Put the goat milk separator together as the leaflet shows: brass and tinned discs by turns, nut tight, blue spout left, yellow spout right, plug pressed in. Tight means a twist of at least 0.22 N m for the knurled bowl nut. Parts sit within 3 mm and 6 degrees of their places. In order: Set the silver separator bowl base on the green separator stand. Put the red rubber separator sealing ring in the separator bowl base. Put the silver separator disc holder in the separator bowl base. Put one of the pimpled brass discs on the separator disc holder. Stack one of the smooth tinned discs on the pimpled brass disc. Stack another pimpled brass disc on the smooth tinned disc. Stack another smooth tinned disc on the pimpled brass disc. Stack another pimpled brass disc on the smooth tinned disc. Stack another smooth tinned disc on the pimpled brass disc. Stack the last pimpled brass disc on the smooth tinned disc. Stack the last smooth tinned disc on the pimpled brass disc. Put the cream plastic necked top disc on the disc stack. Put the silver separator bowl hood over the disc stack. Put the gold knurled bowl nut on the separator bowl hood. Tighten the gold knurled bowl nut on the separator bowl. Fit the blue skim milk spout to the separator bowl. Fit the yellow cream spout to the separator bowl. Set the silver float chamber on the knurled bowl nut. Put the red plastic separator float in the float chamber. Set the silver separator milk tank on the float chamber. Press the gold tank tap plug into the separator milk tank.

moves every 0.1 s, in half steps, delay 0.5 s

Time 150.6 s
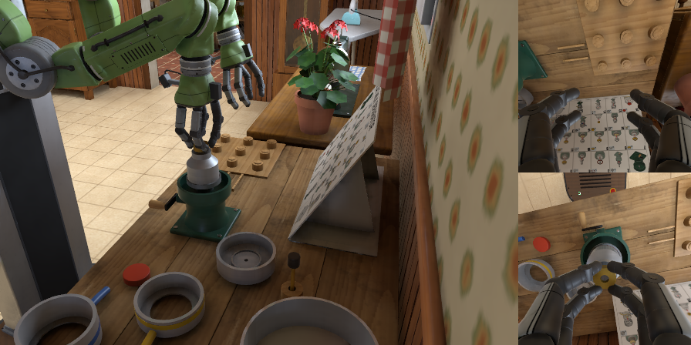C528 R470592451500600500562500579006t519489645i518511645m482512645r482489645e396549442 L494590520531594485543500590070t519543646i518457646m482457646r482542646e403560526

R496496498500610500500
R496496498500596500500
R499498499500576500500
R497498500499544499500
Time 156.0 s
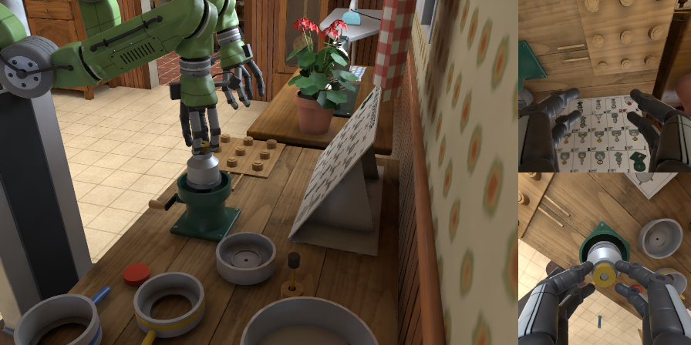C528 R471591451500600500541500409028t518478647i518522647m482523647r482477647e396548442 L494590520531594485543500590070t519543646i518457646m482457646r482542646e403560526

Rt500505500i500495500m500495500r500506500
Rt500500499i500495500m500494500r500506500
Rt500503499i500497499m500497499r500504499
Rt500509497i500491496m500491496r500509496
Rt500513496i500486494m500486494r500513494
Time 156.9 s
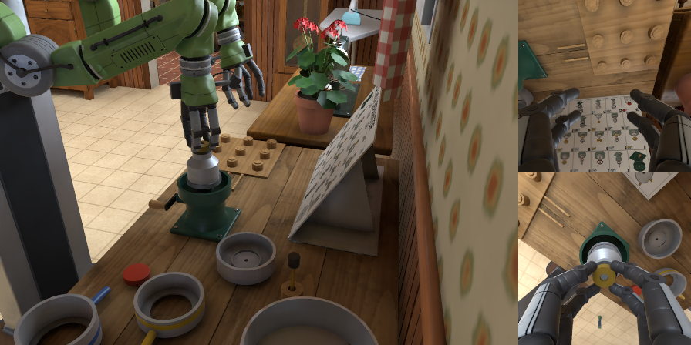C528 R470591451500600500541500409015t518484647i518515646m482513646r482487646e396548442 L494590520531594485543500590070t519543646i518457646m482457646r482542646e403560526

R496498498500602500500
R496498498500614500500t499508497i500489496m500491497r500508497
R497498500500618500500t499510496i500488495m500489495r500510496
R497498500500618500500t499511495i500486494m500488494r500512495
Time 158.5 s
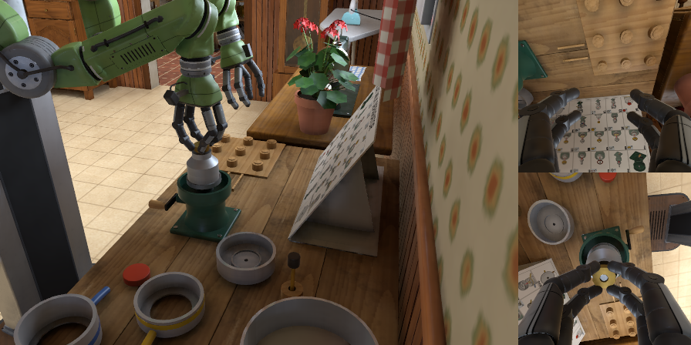C528 R471592451500600500432500573009t519487646i518512646m482510645r482489645e396549442 L494590520531594485543500590070t519543646i518457646m482457646r482542646e403560526

R496498498500620500500
R496498498500620500500
R496498498500618500500
R496498498501618499500
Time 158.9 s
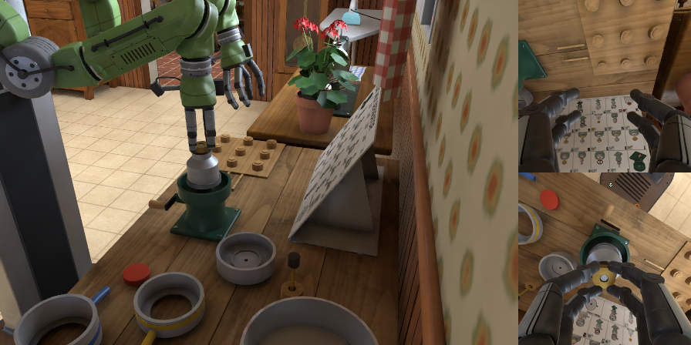C528 R471592451500600500501500600009t519487646i518512646m482510645r482489645e396549442 L494590520531594485543500590070t519543646i518457646m482457646r482542646e403560526

R494498500501618499500
R496496498500618500500
R497496500500618500500
R497498500500610500500
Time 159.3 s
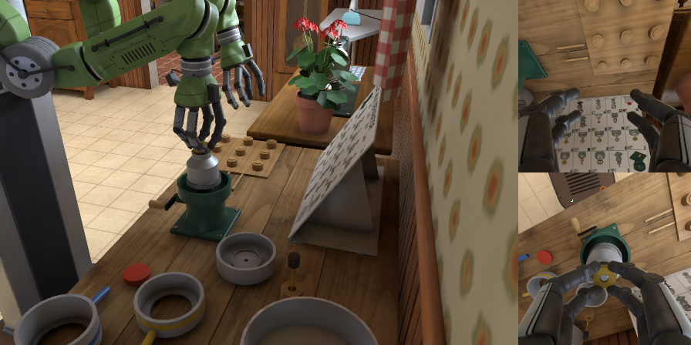C528 R471592451500600499578500563009t519487646i518512646m482510645r482489645e396549442 L494590520531594485543500590070t519543646i518457646m482457646r482542646e403560526

R497498500501594499500
R496496498501566499500
R496496498500530500500
Rt500508497i500489495m500491496r500509496
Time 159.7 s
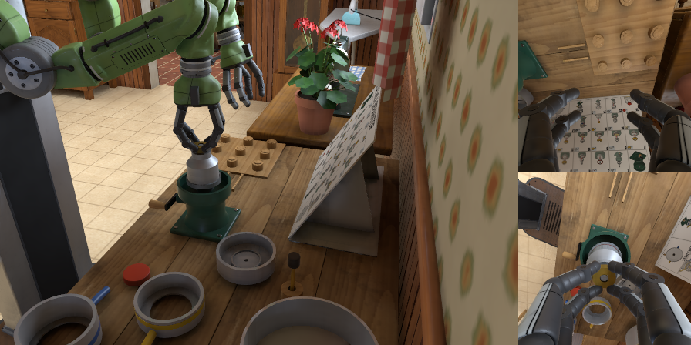C528 R470592451500600500598500481009t519487646i518512646m482510645r482489645e396549442 L494590520531594485543500590070t519543646i518457646m482457646r482542646e403560526

Rt500506498i500492497m500493498r500506498
hold
Rt499505498i500493497m500495498r500505498
R497498500t499499499i500499499m500501499r500499499
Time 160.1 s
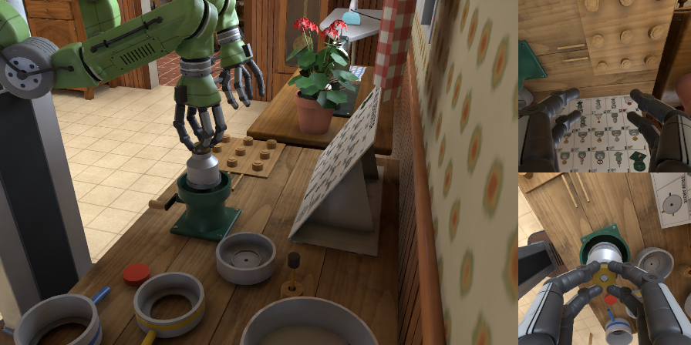C528 R470592451500600500578500437009t519487646i518512646m482510645r482489645e396549442 L494590520531594485543500590070t519543646i518457646m482457646r482542646e403560526

Rt499493500i500507500m500509501r500492501
Rt499492501i500509501m500511502r500490502
Rt499492501i500509501m500511502r500490502
Rt500496501i500507501r500495501
Rt500499500i500502500m500502500
hold
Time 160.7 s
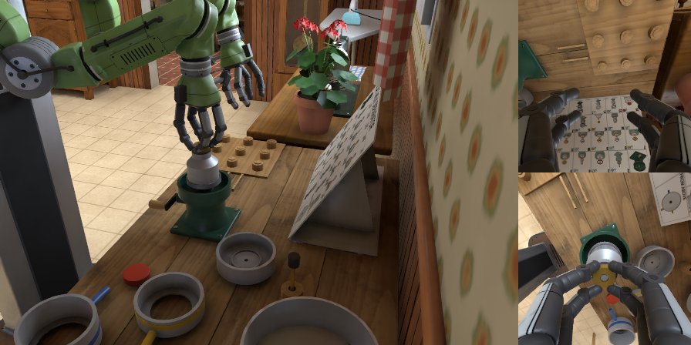C528 R470592451500600500578500437012t519486646i518513646m482511645r482488645e396549442 L494590520531594485543500590070t519543646i518457646m482457646r482542646e403560526

R497498500500484500500i500499500
R497498500500454500500i500499500
R497498500500422500500
R496498498500398500500
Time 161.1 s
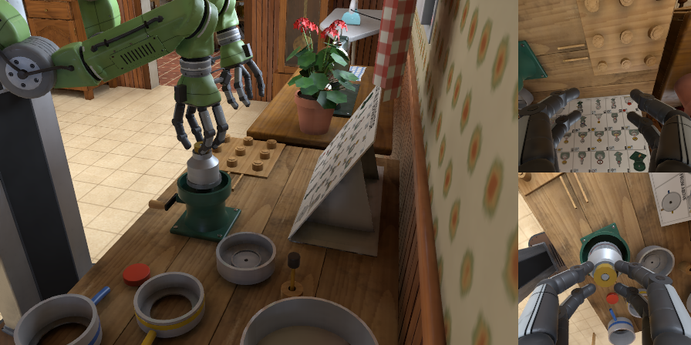C528 R470592451500600500578500437030t518478647i518523647m482523647r482478647e396549442 L494590520531594485543500590070t519543646i518457646m482457646r482542646e403560526

R496500498500386500500
R496500498500382500500
R499498499500382500500
R499498499500382500500
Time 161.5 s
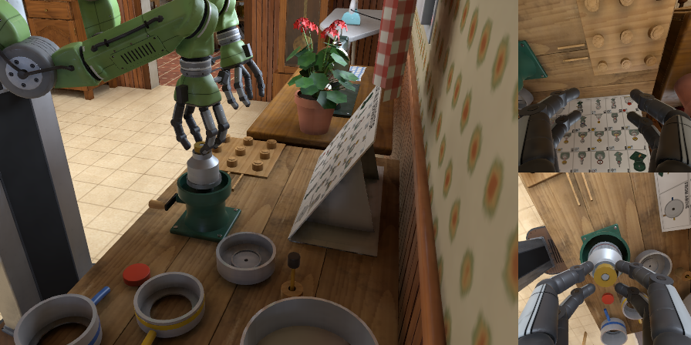C528 R470592451500600500590500456029t518478647i518522647m482522647r482478647e396549442 L494590520531594485543500590070t519543646i518457646m482457646r482542646e403560526

R499498499500380500500
R497500500500380500500
R497498500500382500500
R497498500500382500500
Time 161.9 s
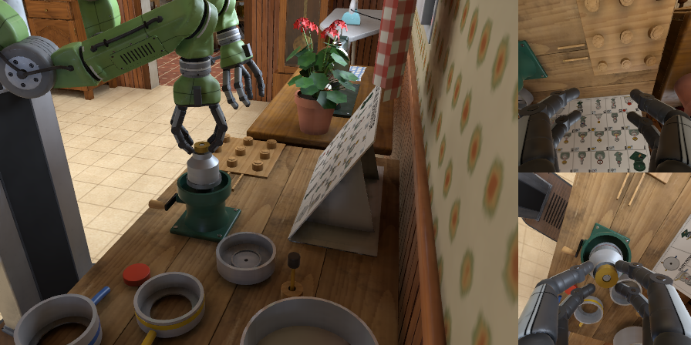C528 R470592451500600500588500547028t518478647i518522647m482522647r482478647e396549442 L494590520531594485543500590070t519543646i518457646m482457646r482542646e403560526

R496498498500382500500e503504500
R499498499500382500500
R499500499500382500500
R499498499500380500500
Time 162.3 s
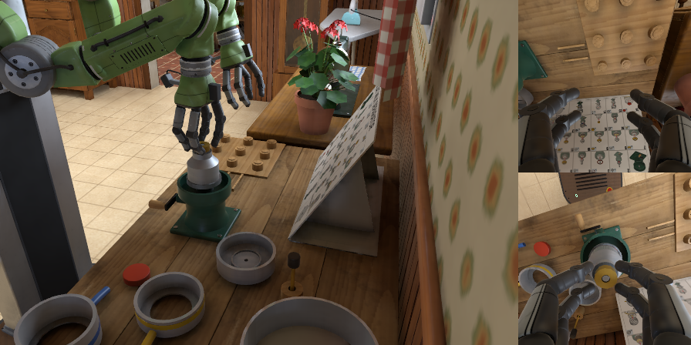C528 R470592451500600500520500598028t518478647i518522647m482522647r482478647e396549442 L494590520531594485543500590070t519543646i518457646m482457646r482542646e403560526

R496498498500380500500
R496498498500382500500e501504501
R497498500500382500500 Le500494500
R497500500500382500500e500502500
